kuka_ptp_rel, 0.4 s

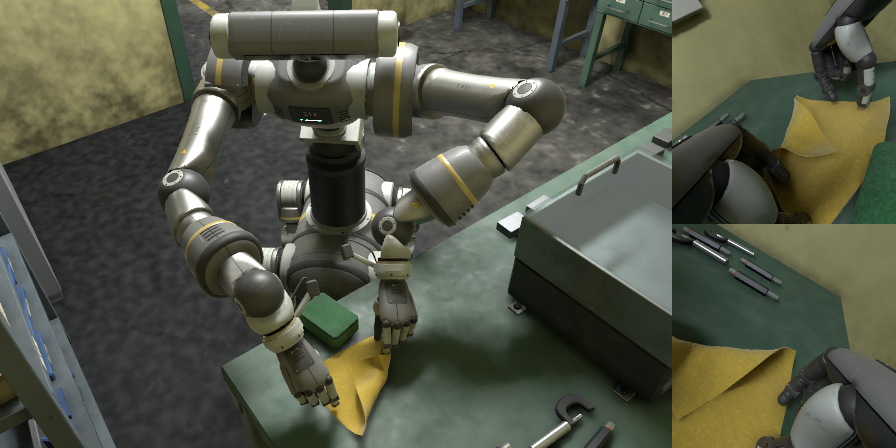R joints 113 4 -78 53 -100 53 -168, 813 125 880, -12 18 -97, 78 63 2, 19, tips 13 17 105, 13 61 105, 5 37 62, -8 33 56, -18 33 50. L joints -27 134 40 121 36 -55 123, 706 201 876, 23 -14 -96, -92 -35 -17, 18, tips 13 -18 104, 13 -60 105, 6 -36 62, -8 -34 56, -18 -33 50. Torso joints 123. Camera 1323 265 1697, -74 -16 -66, -17 98 -4

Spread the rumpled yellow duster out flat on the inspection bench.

R: PTP_REL {A1 -0.57, A2 3.17, A3 -0.54, A4 5.11, A5 -1.04, A6 -0.10, A7 2.42}
L: PTP_REL {A1 0.28, A2 0.19, A3 -0.03, A4 -0.98, A5 1.26, A6 0.99, A7 -1.01}
L: GRIP(26.7)
L: SET_thumb({thumb_x 0.0, thumb_y -3.5, thumb_z -0.2})
L: SET_index({index_x 0.0, index_y 1.3, index_z -0.5})
